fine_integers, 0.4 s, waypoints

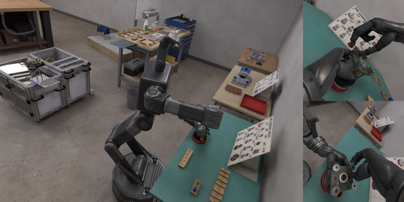R 409 51 948, 0 0 -100, 34 94 0, 27, tips 15 26 125, 23 68 126, 6 68 126, -10 41 66, -21 39 59. L 387 16 895, 33 -94 -9, -94 -34 2, 54, tips 0 -13 126, 28 -87 128, 3 -78 132, -13 -118 118, -30 -109 99. Base. Camera 105 -1127 1840, -9 82 -56, 97 21 14
40923,5148,94836,5382,30919,-35,2651,1512,2638,12455,2331,6795,12591,593,6783,12557,-975,4051,6563,-2147,3888,5944,38748,1605,89504,15389,-10670,13888,5437,9,-1265,12570,2836,-8651,12817,251,-7755,13224,-1349,-11789,11756,-3044,-10894,9931,0,0,0

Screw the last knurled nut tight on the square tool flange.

40942,5126,94806,5402,30915,-46,197,1572,3599,12276,2290,5811,12460,592,6096,12414,-984,4132,6494,-2093,3876,5881,38753,1518,89568,15303,-10816,13989,3937,78,-4410,12269,2564,-6564,12754,277,-6571,12961,-1353,-11740,11804,-3114,-11040,9820,12,5,3
